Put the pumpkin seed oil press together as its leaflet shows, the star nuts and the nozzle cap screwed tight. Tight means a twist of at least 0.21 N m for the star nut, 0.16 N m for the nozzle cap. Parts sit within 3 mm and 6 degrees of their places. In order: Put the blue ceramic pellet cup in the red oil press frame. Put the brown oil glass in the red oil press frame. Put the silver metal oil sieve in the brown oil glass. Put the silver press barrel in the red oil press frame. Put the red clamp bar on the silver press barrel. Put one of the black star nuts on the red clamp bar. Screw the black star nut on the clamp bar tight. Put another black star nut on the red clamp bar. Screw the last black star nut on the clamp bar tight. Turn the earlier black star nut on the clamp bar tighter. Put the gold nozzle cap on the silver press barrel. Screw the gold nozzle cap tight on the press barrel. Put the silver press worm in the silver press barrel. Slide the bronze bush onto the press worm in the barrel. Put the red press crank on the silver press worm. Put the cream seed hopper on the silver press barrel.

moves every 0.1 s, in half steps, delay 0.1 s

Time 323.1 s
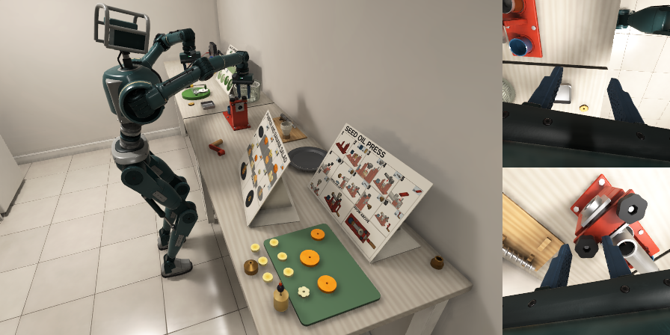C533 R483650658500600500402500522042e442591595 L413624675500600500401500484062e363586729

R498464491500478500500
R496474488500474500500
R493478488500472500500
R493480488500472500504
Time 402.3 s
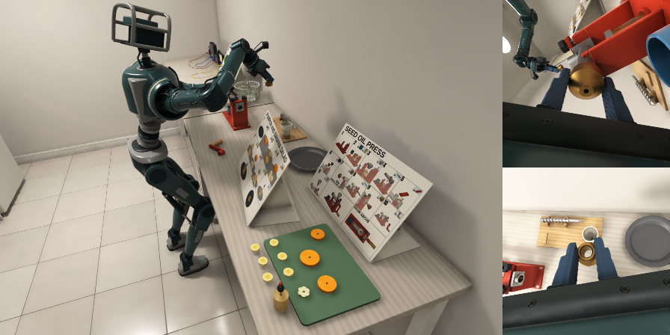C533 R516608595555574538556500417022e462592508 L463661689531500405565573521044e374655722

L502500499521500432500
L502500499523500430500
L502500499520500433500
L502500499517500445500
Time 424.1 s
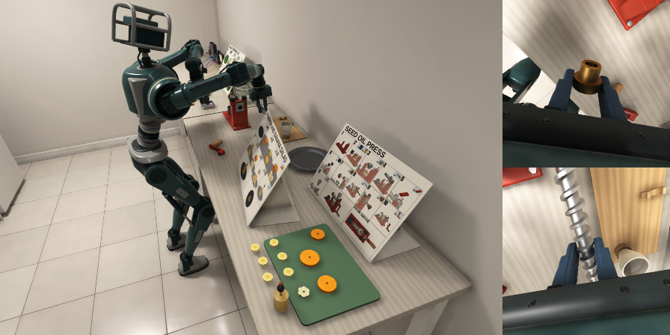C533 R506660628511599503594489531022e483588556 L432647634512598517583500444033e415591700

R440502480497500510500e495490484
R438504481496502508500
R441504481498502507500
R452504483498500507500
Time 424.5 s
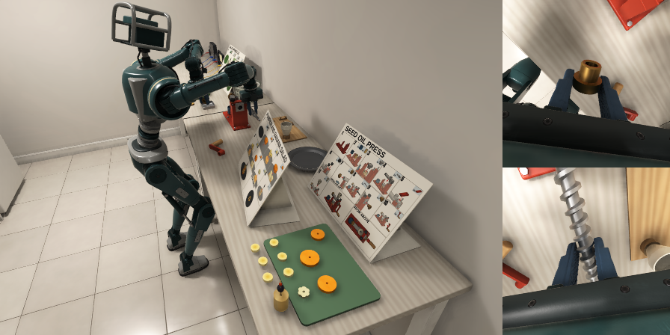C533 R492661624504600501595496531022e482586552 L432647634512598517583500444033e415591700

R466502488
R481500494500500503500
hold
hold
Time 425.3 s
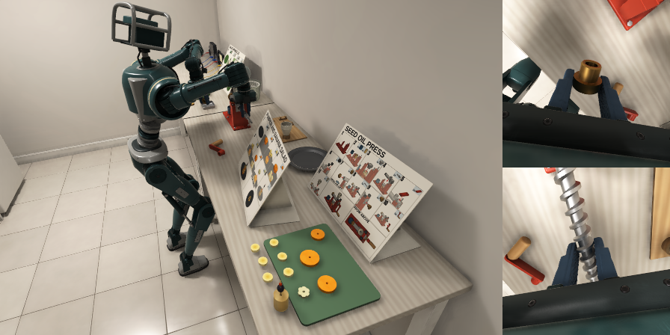C533 R484663621500600499595500531022e482586550 L432647634512598517583500444033e415591700

R496500515
R495498516
R493498518
R493498518
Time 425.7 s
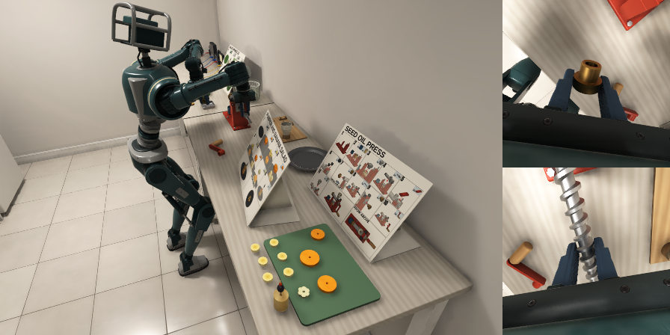C533 R484663624500600499595500531022e482587553 L432647634512598517583500444033e415591700

R493498518
R494498515
R495498516500498500500
R495498514
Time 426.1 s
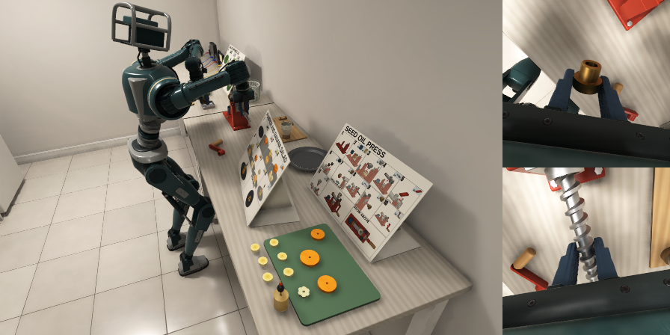C533 R482663628500600500595500530022e482586557 L432647634512598517583500444033e415591700

R496498508
R498498504
hold
hold
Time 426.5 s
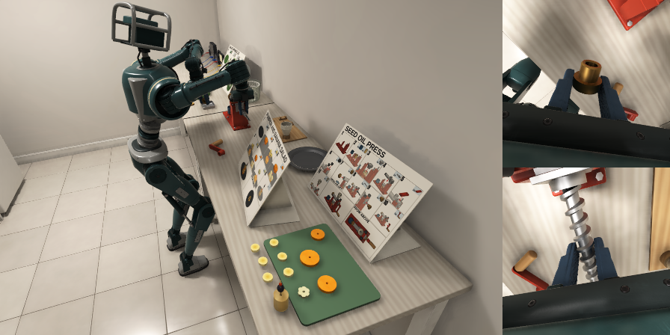C533 R482663630500600500595500531022e482586559 L432647634512598517583500444033e415591700

hold
R496500505
R495500514e498494517
R493498520
R490498527
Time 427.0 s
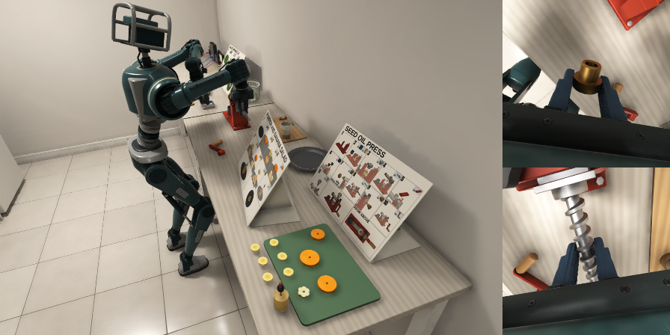C533 R481663632500600500595500531022e482586560 L432647634512598517583500444033e415591700

R490498530
R490498527
R490498527
R490498527
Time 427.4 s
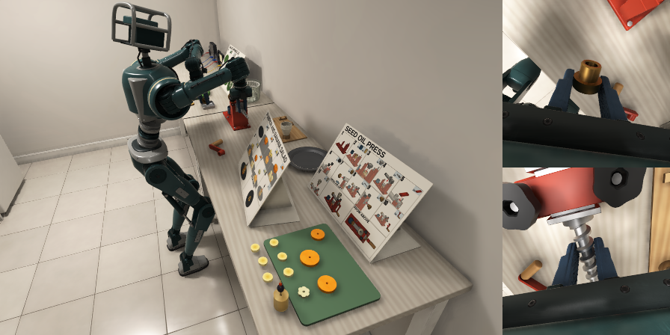C533 R479663638500600500595500531022e482586567 L432647634512598517583500444033e415591700

R492498523
R494500515
R496500508
hold
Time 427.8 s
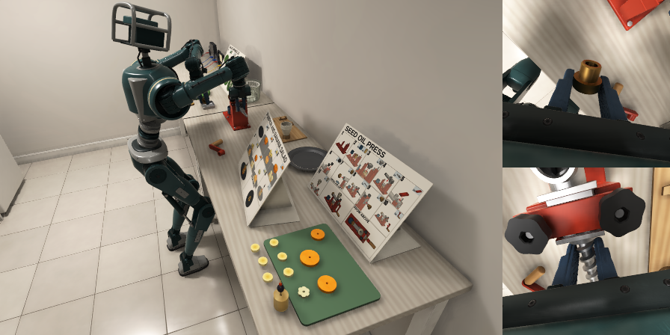C533 R478663643501600500595500531022e481586572 L432647634512598517583500444033e415591700

hold
hold
R499500498500500500514
hold
R500500500
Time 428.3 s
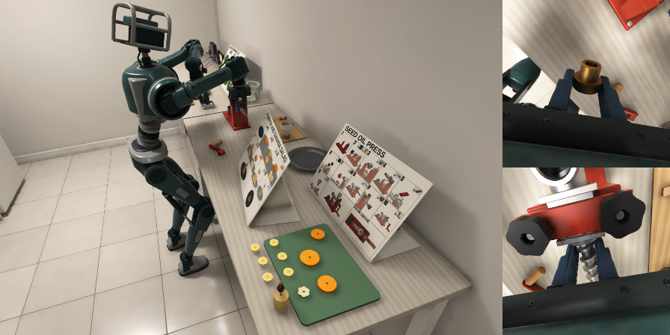C533 R478663643501600500595500531023e481586572 L432647634512598517583500444033e415591700

hold
hold
hold
R504502489
R506504475500500500503
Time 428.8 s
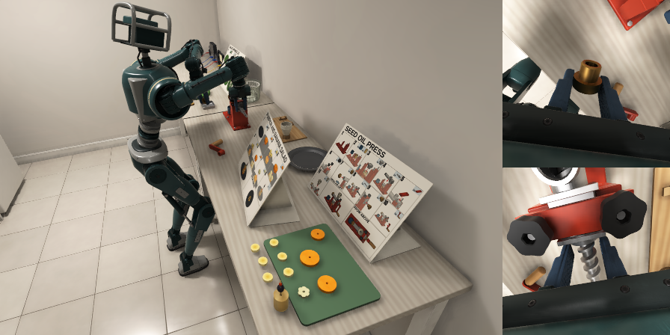C533 R477663643501600500595500531036e481586572 L432647634512598517583500444033e415591700

R511502462
R514502452500500500495
R515502446e502496449
R517502445500500500492
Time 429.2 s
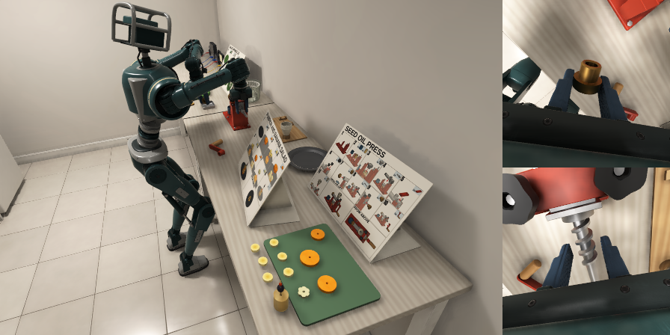C533 R480664635501600500595499531039e482587564 L432647634512598517583499444033e415591700

R518504447
R517506450
R513504458
R509502471
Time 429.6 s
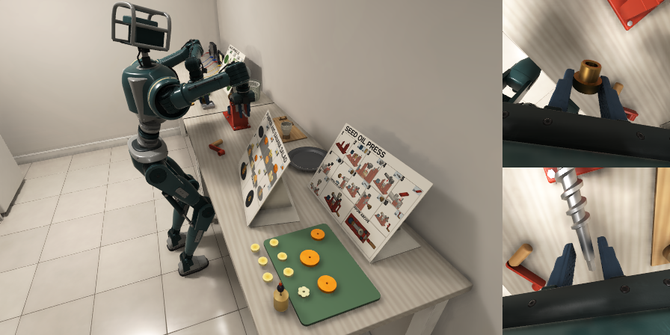C533 R484665623501600500595499531031e482587552 L432647634512598517583499444033e415591700

R505502486498500501503
hold
R500500500500500500497
hold
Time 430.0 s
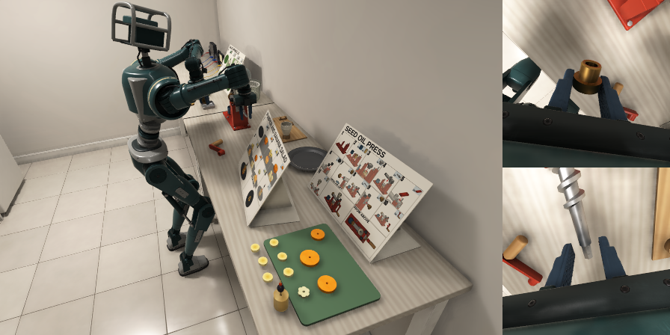C533 R485665619500600500595500531034e482588548 L432647634512598517583500444033e415591700

hold
hold
hold
R500500500500500500493
hold
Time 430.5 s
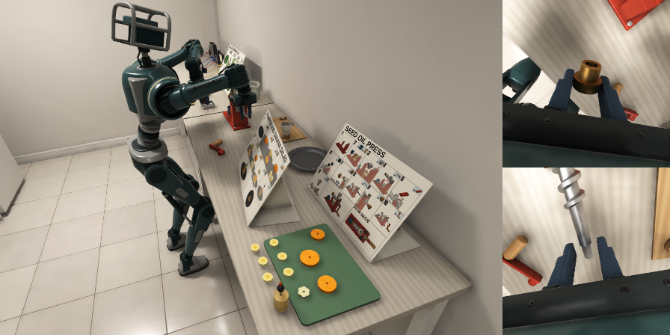C533 R485665619500600500595500531025e482588548 L432647634512598517583500444033e415591700

R500500500500500500493
hold
R500500500500500500494
hold
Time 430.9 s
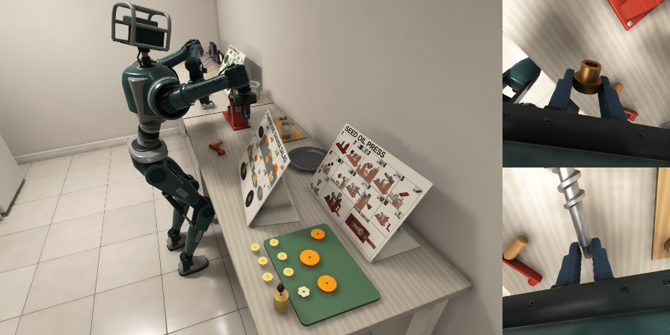C533 R485665619501600500595499531012e482588548 L432647634512598517583500444033e415591700

R497502500498500501497
hold
R497500500501500502497
R499500498501500502497
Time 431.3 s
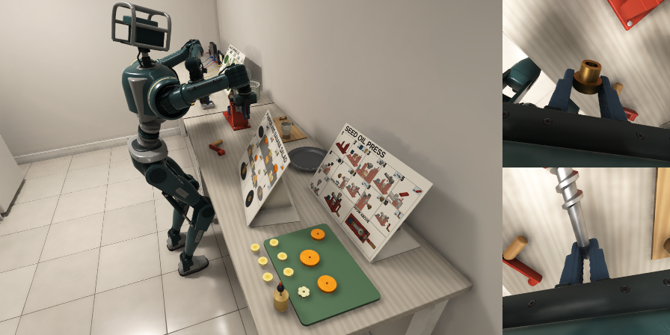C533 R485665619500600500595500531010e482588548 L432647634512598517583500444033e415591700

R499500498500500500497
R499500498500500500497
R499502498500498500497
R499502498500498500497
hold
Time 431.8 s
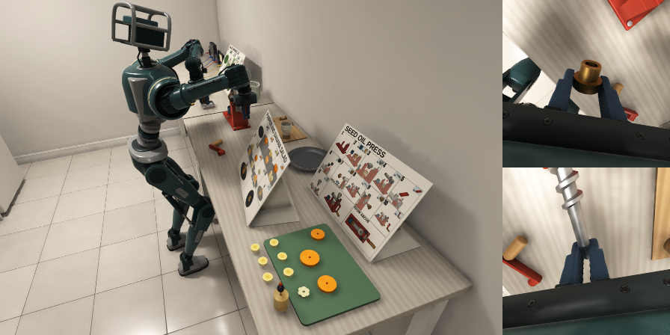C533 R485665619500600500595500531010e482588548 L432647634512598517583499444033e415591700

R497500502498500501497
R496498508498500501497
R493498518
R492496526
R491496532
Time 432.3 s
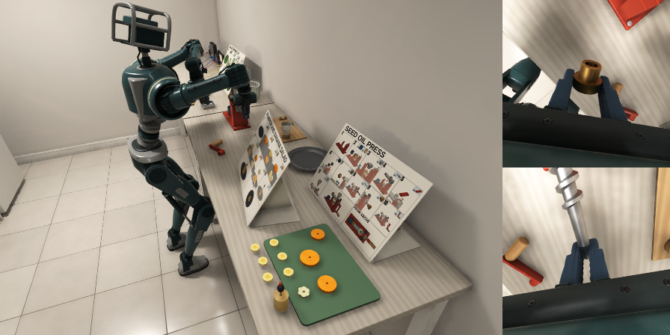C533 R485665621500600499595500531010e482588550 L432647634512598517583500444033e415591700

R491498532e499492528
R491498529
R492498526503500500497
R490498527
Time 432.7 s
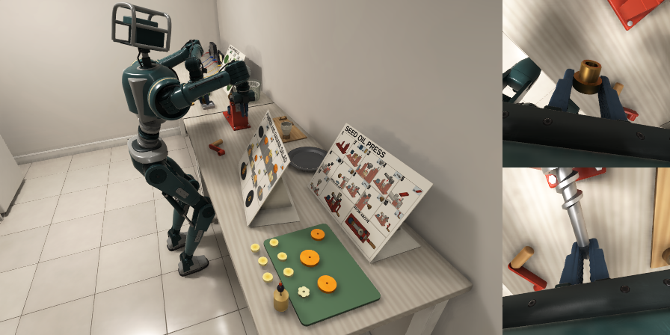C533 R483664627500600499595500531010e482586557 L432647634512598517583500444033e415591700

R490496527
R490498527
R490498527
R491500524
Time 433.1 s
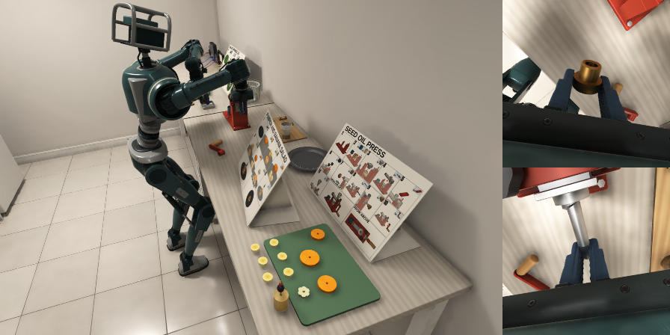C533 R481664633500600500595500531010e482586563 L432647634512598517583500444033e415591700

R494498519
R496498511
R498500504502500499497
hold
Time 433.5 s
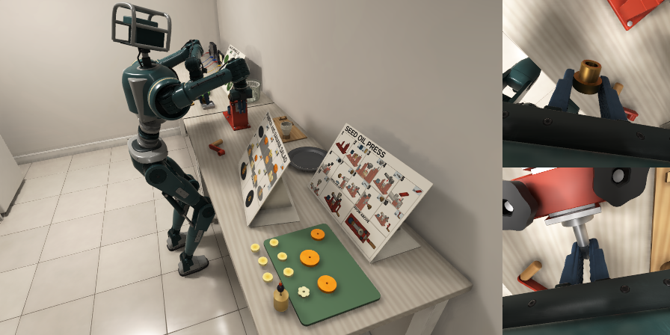C533 R479664638500600500595500531010e482587567 L432647634512598517583500444033e415591700

hold
R500498500501500502497
R500498500501500502497
R500498500500500500500
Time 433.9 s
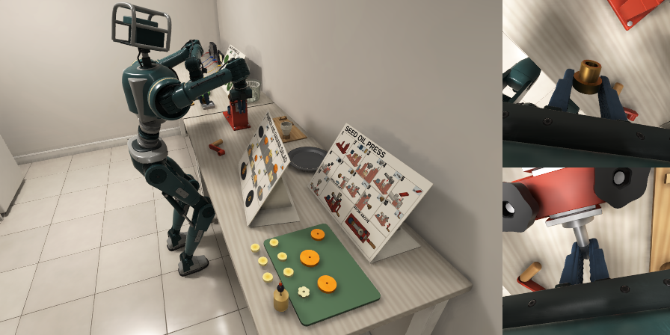C533 R479664638500600500595500531010e482587566 L432647634512598517583500444033e415591700

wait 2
R498500501500500500497
R498500504500500500497
R498500507
R498500507
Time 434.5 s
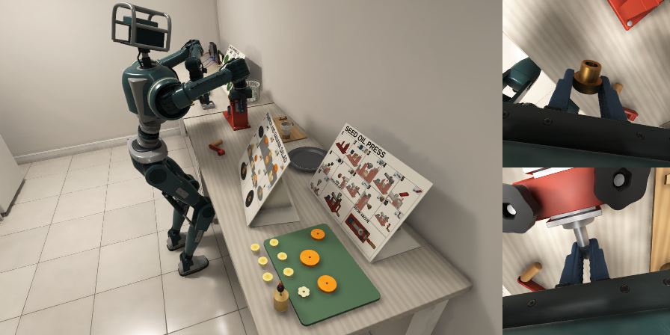C533 R479664638500600501595500531010e482587567 L432647634512598517583500444033e415591700

R498500507
hold
R500498503
hold
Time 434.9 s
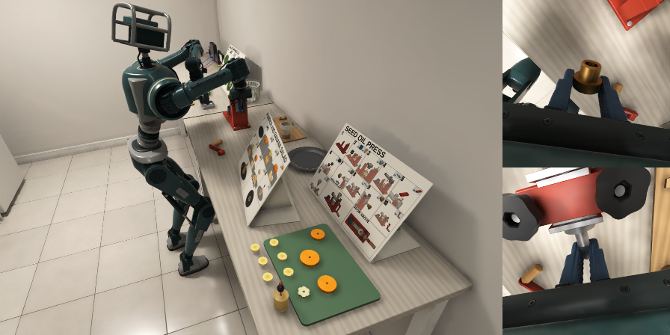C533 R479664639500600501595500531010e482587568 L432647634512598517583500444033e415591700

hold
R500500500
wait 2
R500498503500500500497
R498498504500500500497
R498498507
hold
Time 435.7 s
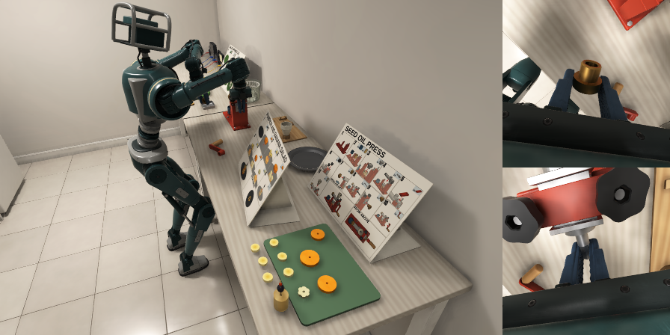C533 R479664640500600500595500531010e482587569 L432647634512598517583500444033e415591700

R499498506500500500500
hold
hold
hold
R498500507
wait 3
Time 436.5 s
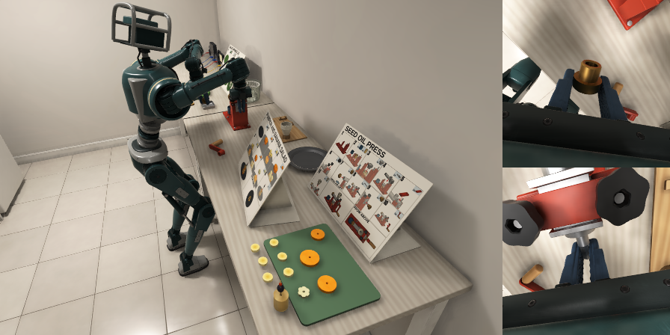C533 R479664640500600500595500531010e482587569 L432647634512598517583500444033e415591700

R498498504
R500500500500500500526
hold
hold
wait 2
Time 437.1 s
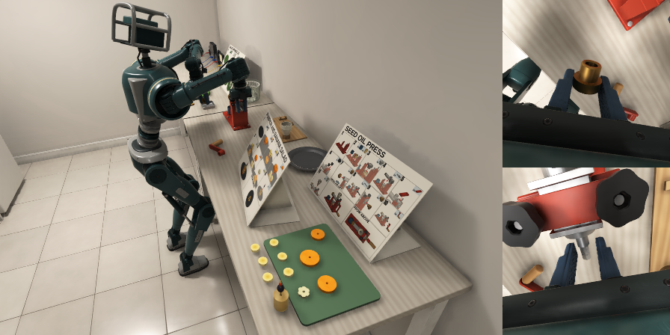C533 R479664640500600500595500531031e482587569 L432647634512598517583499445033e415591700

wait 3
R499498498 L500500500
R499494498e499488498 Le500494500
R500486500e497482500 Le502490499
R500480500e500478500 Le503488500
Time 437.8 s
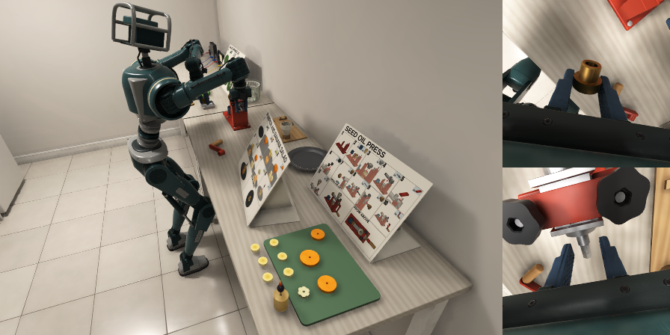C533 R479664640500600500595500531036e482586569 L432647634512598517583500444033e415591700

R500476500e502474499 L500502500e504488499
R500472500e500470500 Le506486501
R500468500e500466500 Le504484499
R500462500e500462500 Le506482498
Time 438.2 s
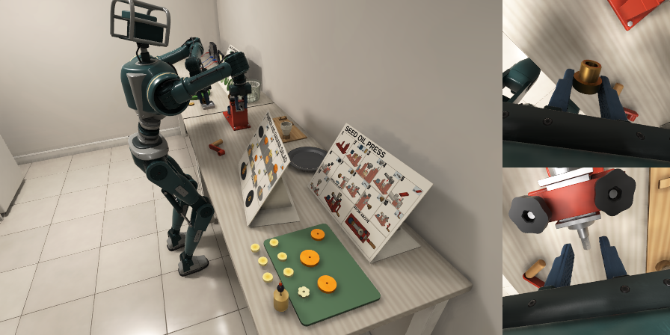C533 R479658640500600500595500531036e482580569 L432647634512598517583500445033e416588700

R500460500e502460499 Le506482498
R500460500e502460499 Le506480498
R500462500e500460500 Le506480498
R500462500e500462500 Le504482499
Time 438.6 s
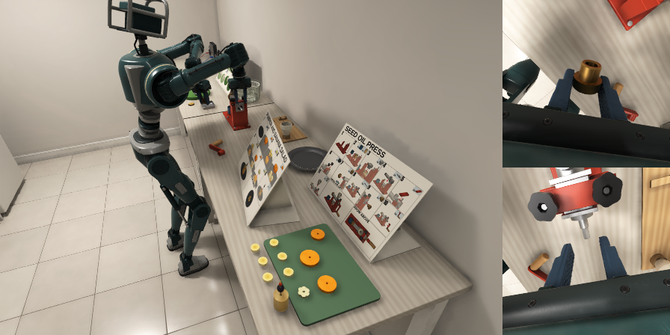C533 R479651640500600500595500531036e482572569 L432647634512598517583500444033e417584699

R500464500e500464500 L500498500e504482499
R500468500e500468500 Le503484498
R500474500e500474500 L500498500e503488498
R500480500e500480500 Le502490499
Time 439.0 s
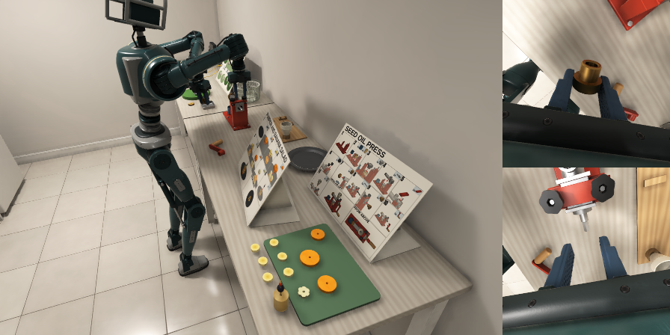C533 R479641640500600500595500531036e482564569 L432647634512598517583500444033e418580699

R500486500
R500492500e500492500 L500498500e500496500
hold
hold
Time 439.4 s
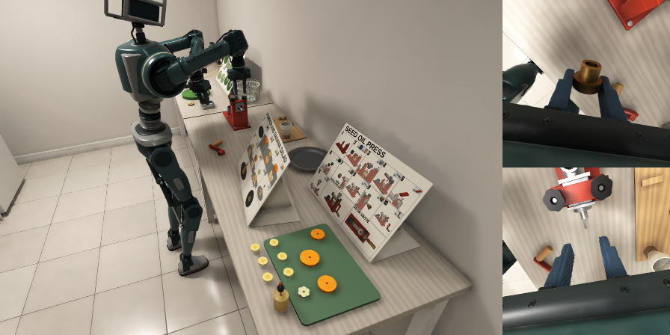C533 R479638640500600500595500531036e482560569 L432647634512598517583500445033e419579699

hold
hold
R498504491500492500500 L500498500501502502500
R494510482500484500504
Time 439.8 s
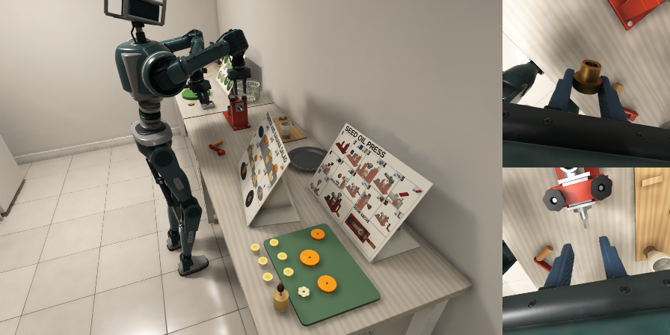C533 R479638640500600500595500531036e482560569 L432647634512598517583499444033e419579699

R490516470500476500500 L500498500501500502500
R487520462500470500500
R487520460500468500500
R487520460500468500500 L500500500
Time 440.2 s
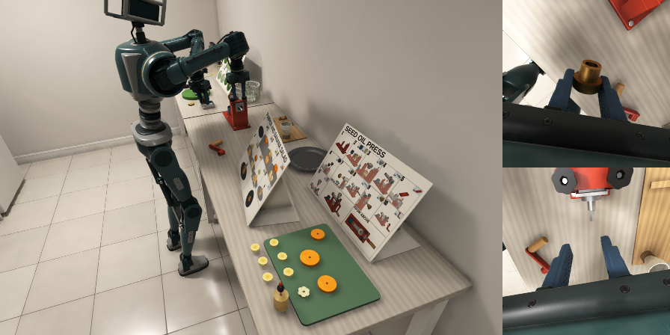C533 R477641635500600500589500545040e483562564 L432647634511598518583501444033e419579698

R486520461501466502500
R486520461501466502500
R486522458500466500503
R486524458498466501500e499506471
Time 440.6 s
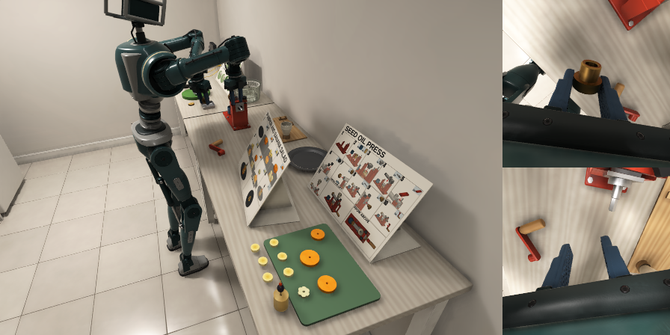C533 R474646626500600501575500566040e484565556 L432647634511598518583501444033e419579698

R486522461498468501500
R486520461500468500497
R485520459500466500500
R487520460500466500500
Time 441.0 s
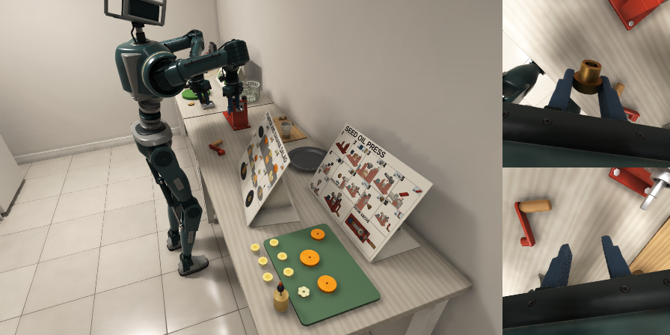C533 R471651616500600500553500585040e483566548 L432647634511598518583501444033e419579698

R487520462500468500500
R485520464500468500500
R487522465500466500500
R487524465500466500500e496528468 L502500499
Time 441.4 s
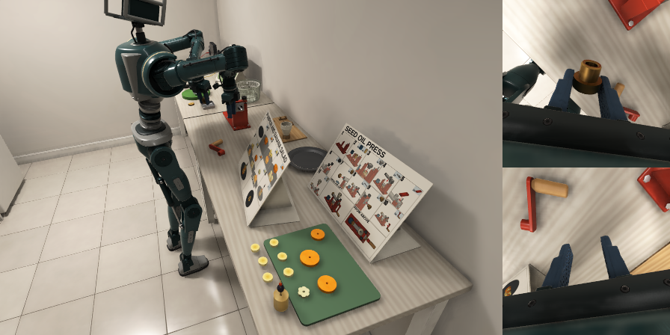C533 R468656607500600500529500596040e482570541 L432647634511598518583501444033e419579698

R485526466498466501500 L509502498497492500500
R483526468500466500500e496532471 L516506498496484501500
R482526469499468498500e493536468 L528508497494476502500
R481528467499468498500 L536512495493470500500
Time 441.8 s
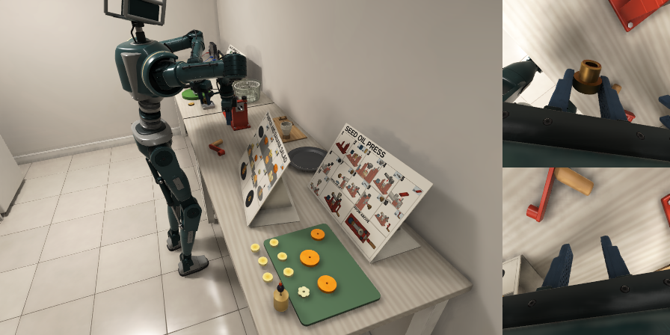C533 R465661600499600500502500600040e482576534 L433647634510598517586500449033e419579698

R483526468500466500500e489528468 L538510497493468500500
R486524468500466500500e487530465 L539508499493468500500
R485526466500468500500e485534464 L539512496491468502500e503512498
R485526466498468501500e484532465 L541514495491466502500
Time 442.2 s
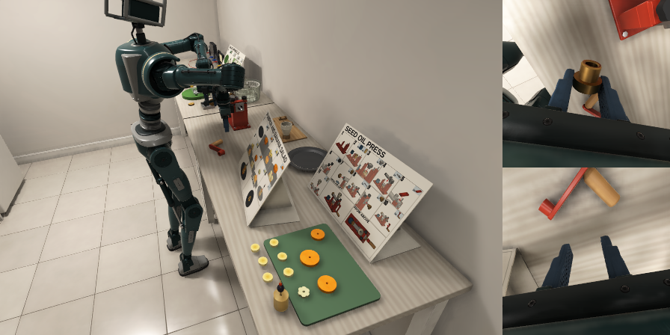C533 R461667593500600500477500597040e479583527 L442650634505599513596499471033e419584698

R485528466500466500500 L542514496492466499500
R483528468500466500500e482524469 L540514497492468499500
R483524468500466500500 L542508499493468500500e504508492
R483526468500468500500e476524468 L539510496493468500500
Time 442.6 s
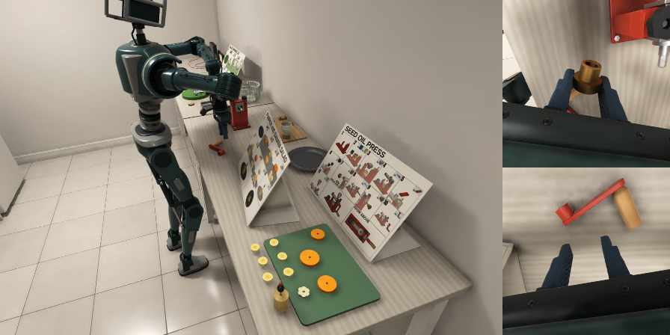C533 R457673586500600500452500588040e475589519 L451653633502600507600498497033e420588697

R485524469500468500500 L542510496493466500500
R485524469500468500500 L539512496493468500500
R486520475500474500500e482512479 L532510499493474500500
R490516483500482500500 L523506498494482499500
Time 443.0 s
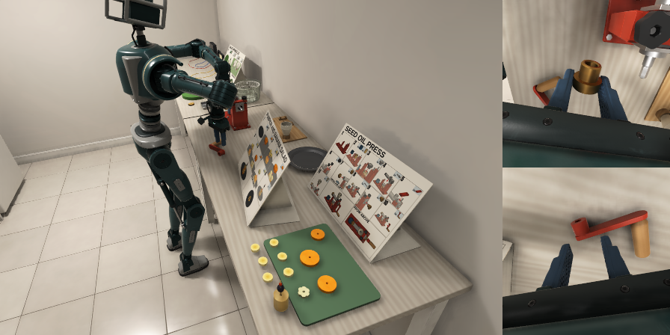C533 R454679579500600500432500573040e470592513 L460656632499600502598500522033e421591695

R496508491500490500500 L512502499497490500500
hold
hold
L509504498
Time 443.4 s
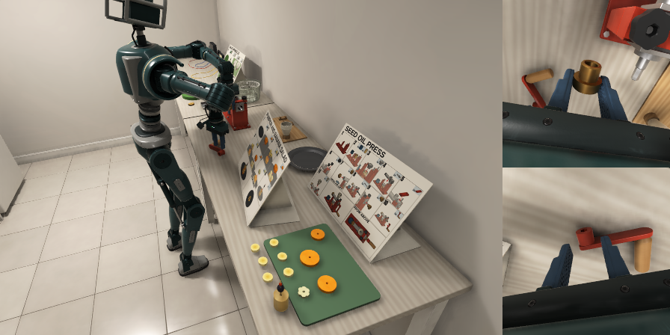C533 R453681576500600500425500567040e469594510 L463657632499600499595501531033e422592694

L520510493
L530516490
L540518490502500499500
L544518489
